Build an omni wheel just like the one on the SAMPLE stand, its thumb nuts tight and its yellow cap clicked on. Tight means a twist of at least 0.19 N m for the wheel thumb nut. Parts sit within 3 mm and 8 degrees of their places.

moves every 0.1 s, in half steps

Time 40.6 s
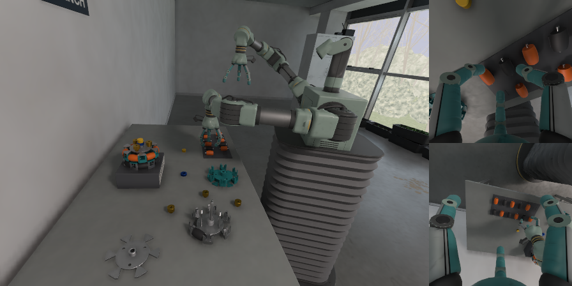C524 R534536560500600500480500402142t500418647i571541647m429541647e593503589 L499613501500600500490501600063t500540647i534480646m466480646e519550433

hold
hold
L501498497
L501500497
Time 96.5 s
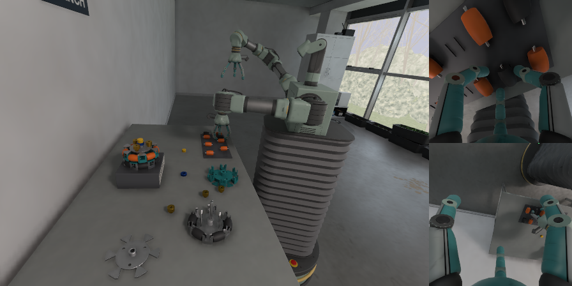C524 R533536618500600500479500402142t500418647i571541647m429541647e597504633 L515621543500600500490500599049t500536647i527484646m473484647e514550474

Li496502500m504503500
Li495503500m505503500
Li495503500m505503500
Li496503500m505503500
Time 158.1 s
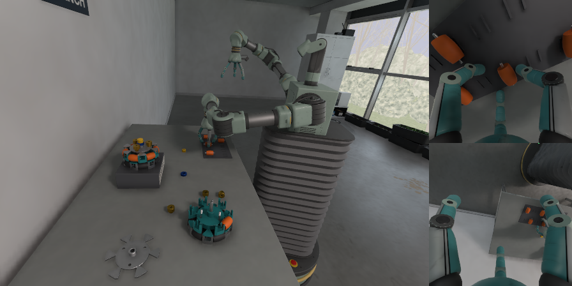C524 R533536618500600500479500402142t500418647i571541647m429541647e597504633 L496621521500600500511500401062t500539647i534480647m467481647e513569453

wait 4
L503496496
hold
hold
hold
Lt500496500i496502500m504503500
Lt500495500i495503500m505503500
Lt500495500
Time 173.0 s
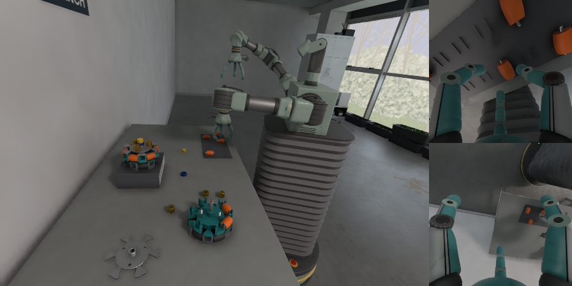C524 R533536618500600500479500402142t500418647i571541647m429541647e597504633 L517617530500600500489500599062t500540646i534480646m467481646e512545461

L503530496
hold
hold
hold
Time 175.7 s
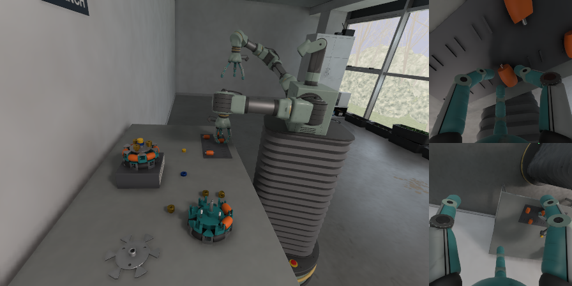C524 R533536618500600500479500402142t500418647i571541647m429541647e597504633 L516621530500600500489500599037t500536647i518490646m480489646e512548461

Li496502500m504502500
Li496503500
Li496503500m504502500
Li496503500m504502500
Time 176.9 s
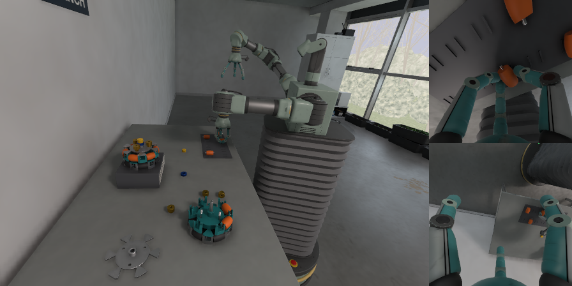C524 R533536618500600500479500402142t500418647i571541647m429541647e597504633 L516621530500600500489500599018t500534646i506495646m492495645e512548461

Lt500489497i489508493
Lt500488497i489509493
hold
hold
L502480495
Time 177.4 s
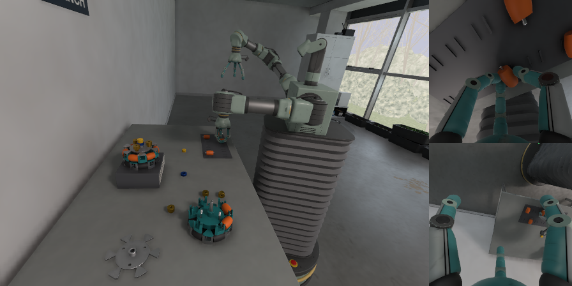C524 R533536618500600500479500402142t500418647i571541647m429541647e597504633 L516621530500600500489500599016t500533647i505496646m493496644e512548461

L503462488499500503500
L500452458497502504500
L497456424494502505500
L493462386492502506500
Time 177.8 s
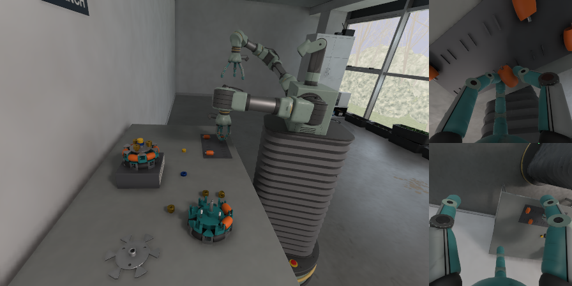C524 R533537618500600500479500402142t500418647i571541647m429541647e597504633 L516616526499600499490501599015t500533647i505496646m493496644e512543456

L490466363490504507500
L491470350490504507500
L490472343488506508500i490509493
L490476343488504508500
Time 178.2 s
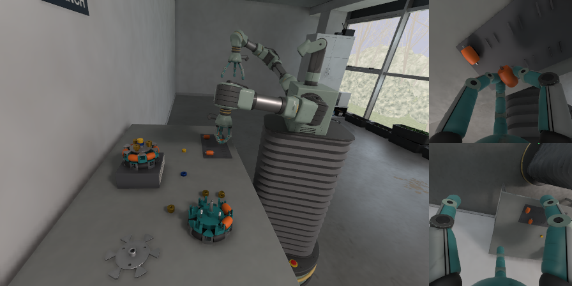C524 R533536618500600500479500402142t500418647i571541647m429541647e597504633 L514610500494600493492506599015t500533647i505496646m493496644e514535435

L491476345486504509500
L491478345486504509500
L491480345486506509500
L490482343487506506500t500488496i491510493
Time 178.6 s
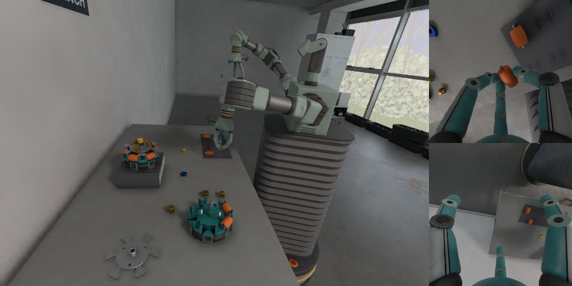C524 R533536618500600500479500402142t500418647i571541647m429541647e597504633 L512606473488598486494513599015t500533647i505496646m493496644e522530413

L490482343487504506500
L490482343488504508500
L491484345486504509500
L491486345486504509500
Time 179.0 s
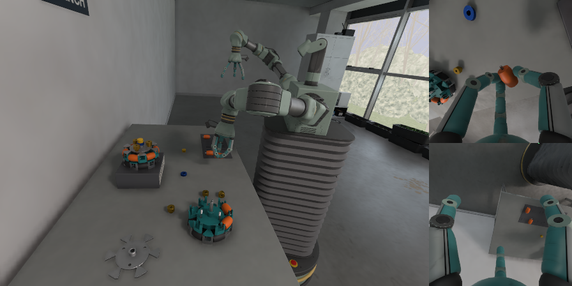C524 R533536618500600500479500402142t500418647i571541647m429541647e597504633 L510604449484597481496519598015t500533647i505496646m493496644e537529392

L491486345486504507500
L489486346486504507500e603544409
L489488346486504509500
L488490344486504509500
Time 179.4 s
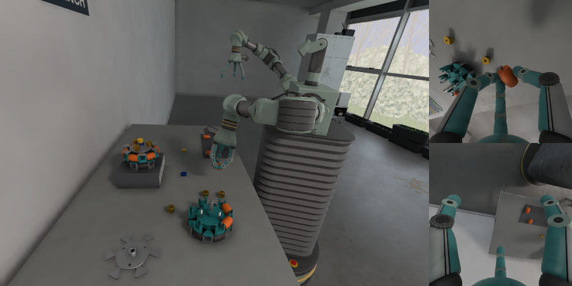C524 R533536617500600500479500402142t500418647i571541647m429541647e597504633 L507602419479594474498526596015t500533647i505496646m493496644e556535375

L490492343486504509500
L490496348486504507500
L491500356486504507500i492510493
L491506383487502506500
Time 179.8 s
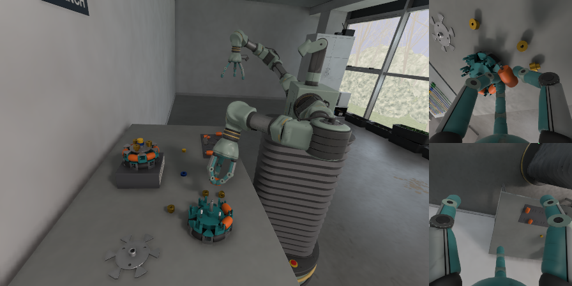C524 R533536617500600500479500402142t500418647i571541647m429541647e597504633 L505602393474591468500533594015t500533647i505496646m493496644e574547366

L495508414491502504500
L497506451
hold
hold
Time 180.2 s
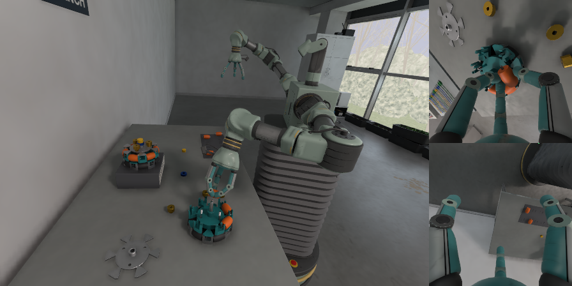C524 R533536617500600500479500402142t500418647i571541647m429541647e597504633 L504603381472590465500536593015t500533647i505496646m493496644e580552364

L503496501498500501500
hold
hold
Li493510494
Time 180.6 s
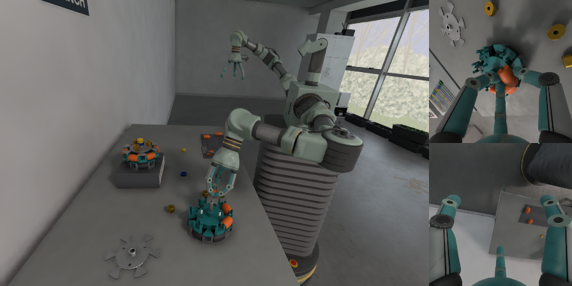C524 R533536617500600500479500402142t500418647i571541647m429541647e597504633 L504603381472589464500537593015t500533647i505496646m493496644e580552364

hold
L502496504
L503496505
hold
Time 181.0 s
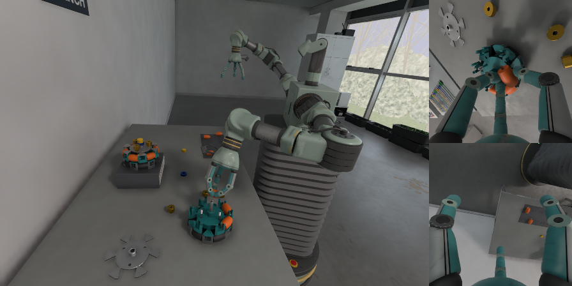C524 R533536617500600500479500402142t500418647i571541647m429541647e597504633 L504603382472589464500537593015t500533647i506496646m494496644e580552364

hold
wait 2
L500498500499502498500
L498500501497504495500
L496504502498506492500
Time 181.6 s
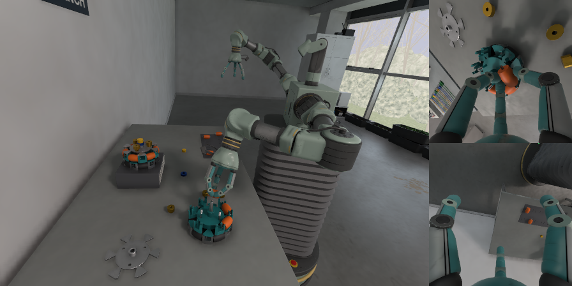C524 R533536617500600500479500402142t500418647i571541647m429541647e597504633 L504603382473589464502538593015t500533647i506496646m494496644e579551364

L496504502498506490500
L498506501
L501506502
L503508501
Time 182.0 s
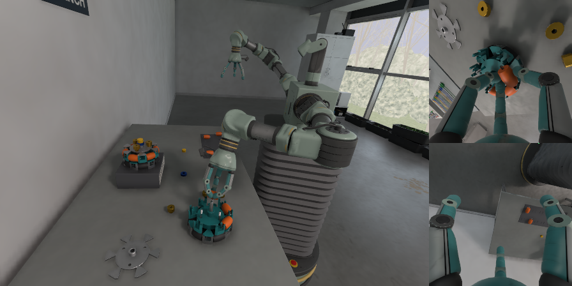C524 R533536617500600500479500402142t500418647i571541647m429541647e597504633 L503605382476590464505538592015t500533647i506496646m494496644e577549365

L503506501500500500500
L503506501500500491500
L501504502500500480500
L498504501498500472500
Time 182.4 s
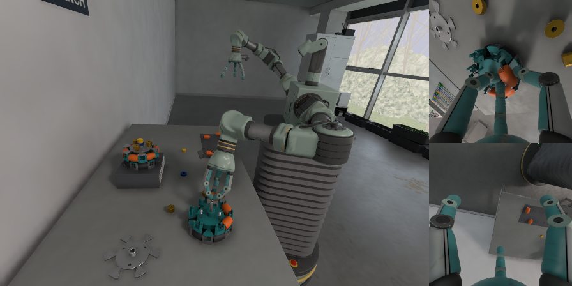C524 R533536617500600500479500402142t500418647i571541647m429541647e597504633 L503607382482592464508538592015t500533647i506496646m494496644e574548365

L496506502499500470500
L496508502498500477500
L496510502499500485500
L498510501e479502508
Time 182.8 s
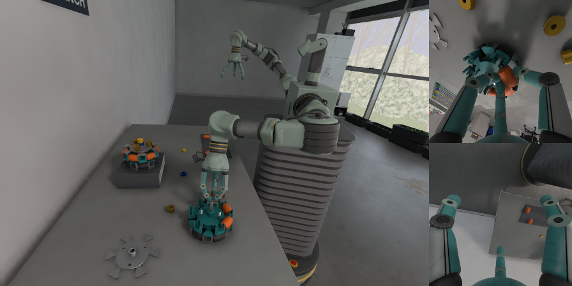C524 R533536617500600500479500402142t500418647i571541647m429541647e597504633 L502609382494593463513537592015t500533647i506496646m494496644e567543369

L500510500e489504505
L504510498
L502510499
L502508499
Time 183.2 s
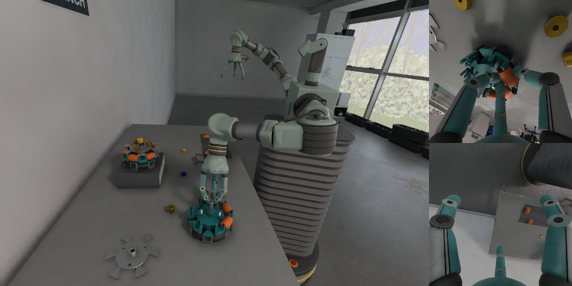C524 R533536617500600500479500402142t500418647i571541647m429541647e597504633 L502611382495593463513537592015t500533647i506496646m494496644e566544369

L503506501i493510495
hold
hold
hold
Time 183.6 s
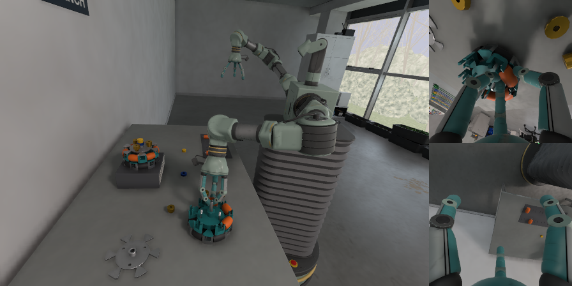C524 R533536617500600500479500402142t500418647i571541647m429541647e597504633 L502612382495593463513537592015t500533647i507497647m495496643e566544369

Lt500492497i495506496m505503497
Lt500499500i499501500m501501500
Lt500501500i501499500m499499500
Lt500502500i502499500m497499500
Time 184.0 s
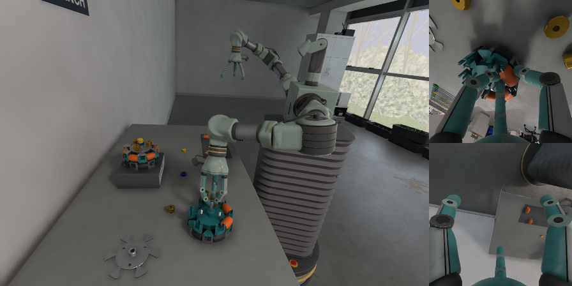C524 R533536617500600500479500402142t500418647i571541647m429541647e597504633 L502612382495593463513537592018t500535647i508496647m494496644e566544369

Lt500503500i503498500m496498500
Lt500506500i507496500m491495501
Lt500513500i522488500m477487503
Li524486500m477487503
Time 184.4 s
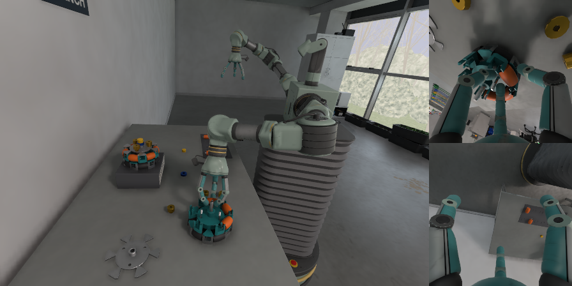C524 R533536617500600500479500402142t500418647i571541647m429541647e597504633 L502612382495593463513537592044t500544647i520489647m480488646e566544369

Lt500505500m482490502
Lt500498499m491495500
Lt500495500
Lt500494500m498499500
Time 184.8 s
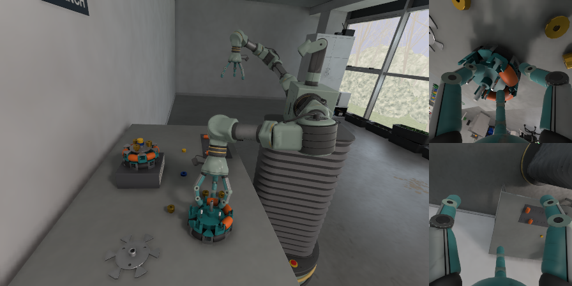C524 R533536617500600500479500402142t500418647i571541647m429541647e597504633 L502612382495593463513537592065t500544646i534481647m467481646e566544369

Lt500494500
hold
hold
hold
L501480502
